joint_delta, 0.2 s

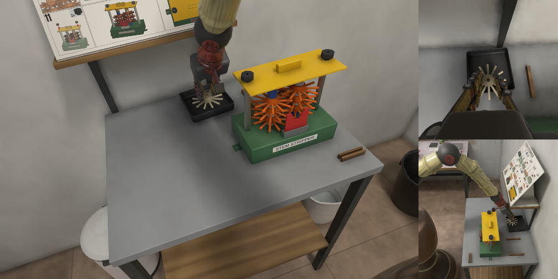R joints -13 47 8 91 -55 6 63, 795 160 86, 50 4 -86, 7 -100 0, 30. Torso joints 255. Base. Camera 125 263 545, 70 -9 -71, -24 -97 -11

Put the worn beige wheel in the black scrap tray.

R504544455489549501447490 B500500500
